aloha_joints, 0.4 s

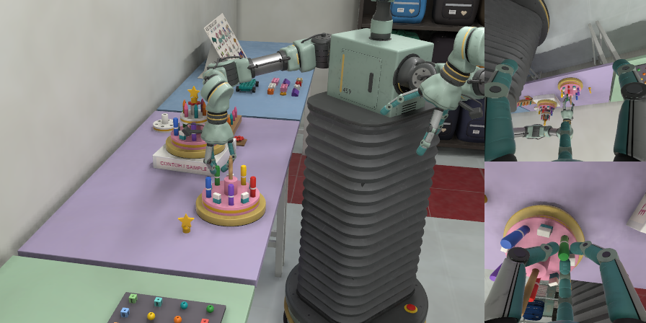R joints 79 25 -77 85 -142 120 -5, 557 -123 109, 2 0 -100, -92 -38 -1, 20, tips 0 -19 146, 15 9 146, -16 9 146. L joints 21 102 6 117 -85 107 51, 323 380 341, 17 -39 -91, 61 76 -22, 142, tips 0 82 147, 71 -41 147, -71 -41 147. Torso joints 328. Base. Camera 1384 1116 831, -54 -73 -43, -80 59 1
[0.368, 1.784, 0.106, 2.040, -1.488, 1.863, 0.887, 1.00, 0.000, 0.082, 0.147, 0.071, -0.041, 0.147, -0.071, -0.041, 0.147, 1.387, 0.434, -1.343, 1.483, -2.477, 2.089, -0.085, 0.14, 0.000, -0.019, 0.146, 0.015, 0.009, 0.146, -0.016, 0.009, 0.146, 0.328, 0.000, 0.000, 0.000]

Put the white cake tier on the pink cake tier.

[0.368, 1.784, 0.106, 2.040, -1.488, 1.863, 0.887, 1.00, 0.000, 0.082, 0.147, 0.071, -0.041, 0.147, -0.071, -0.041, 0.147, 1.391, 0.433, -1.343, 1.480, -2.475, 2.091, -0.087, 0.21, 0.000, -0.022, 0.147, 0.019, 0.011, 0.146, -0.020, 0.011, 0.147, 0.328, 0.000, 0.000, 0.000]
